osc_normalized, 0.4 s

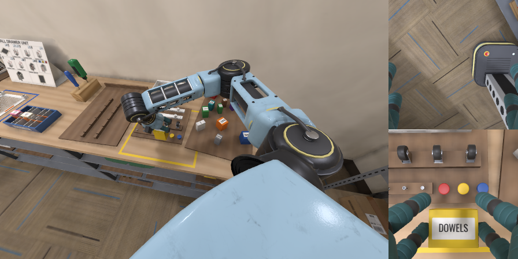R 486 -179 938, 26 -34 -90, -79 -61 0, 44, tips 18 -30 131, 19 30 131, -19 32 131, -19 -32 131. L 378 427 1142, 0 0 -100, 0 -100 0, 112, tips 19 66 131, 19 -66 131, -19 -66 131, -19 66 131. Base. Head -41 53. Camera 109 -48 1399, 45 -40 -80, -66 -75 0

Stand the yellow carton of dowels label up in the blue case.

[0.000, 0.000, 0.000, 0.000, 0.000, 0.000, 0.21, 0.000, 0.000, 0.000, 0.000, 0.000, 0.000, 0.000, -0.007, 0.000, 0.000, 0.013, 0.000, 0.000, 0.000, 0.000, 0.000, 0.000, 0.000, -1.00, 0.000, 0.000, 0.000, 0.000, 0.000, 0.000, 0.000, 0.000, 0.000, 0.000, 0.000, 0.000, 0.084, 0.065, 0.000, 0.000, 0.000]
